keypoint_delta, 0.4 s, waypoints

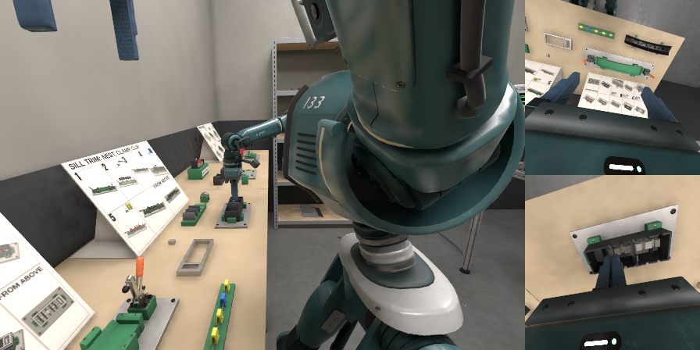R -111 324 861, 0 100 0, -3 0 -100, 2. L -160 -70 261, 0 100 0, -2 0 -100, 110. Base. Camera 386, -1 27 96, 100 2 0

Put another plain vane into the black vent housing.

R500499500500499510500499490
